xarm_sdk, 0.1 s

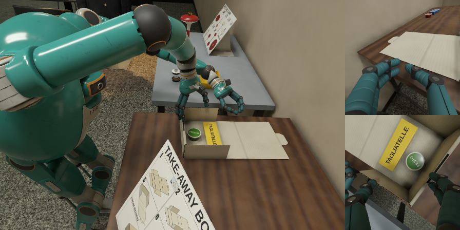R 509 58 98, 23 -11 -97, -78 -61 -12, 112, tips 0 -65 146, 12 64 146, -12 65 146. L 717 157 36, 57 -72 -40, -81 -55 -18, 10, tips 0 14 145, 12 -13 146, -12 -13 146. Base. Camera 418 -650 637, 1 78 -63, 100 3 5
right.set_servo_cartesian([508.9, 58.2, 97.6, -172.8, -13.1, -53.5])
right.set_gripper_position(758)
right.move_thumb(0.0, -65.3, 145.7)
right.move_index(11.5, 63.7, 145.9)
right.move_middle(-11.5, 64.9, 146.5)
left.set_servo_cartesian([717.4, 156.9, 35.6, -155.5, -63.9, -78.2])
left.set_gripper_position(69)
left.move_thumb(0.0, 14.1, 145.2)
left.move_index(11.5, -13.1, 146.4)
left.move_middle(-11.5, -13.3, 146.3)
base.move(0.0, 0.0, 0.0)

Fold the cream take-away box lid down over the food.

right.set_servo_cartesian([490.5, 56.6, 95.5, -163.6, -17.5, -55.9])
right.set_gripper_position(753)
right.move_thumb(0.0, -64.7, 145.8)
right.move_index(11.5, 63.1, 146.7)
right.move_middle(-11.5, 63.7, 146.9)
left.set_servo_cartesian([721.8, 151.0, 28.0, -155.6, -63.8, -78.1])
left.set_gripper_position(73)
left.move_thumb(0.0, 14.4, 145.3)
left.move_index(11.5, -13.5, 146.1)
left.move_middle(-11.5, -13.7, 146.4)
